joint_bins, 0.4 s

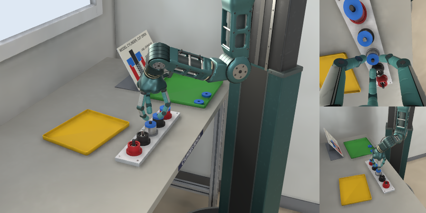R joints 20 -11 122 -42 -106 -105, 273 -144 906, 0 0 -100, 32 95 0, 36, tips 0 -26 152, 23 13 153, -23 13 152. Torso joints 781. Base. Camera 1043 892 1576, -55 -71 -45, -79 61 1

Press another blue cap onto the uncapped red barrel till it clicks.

181 99 162 136 146 100 15 128 137 125 118 122 123 138 122 123 128 128 128 128
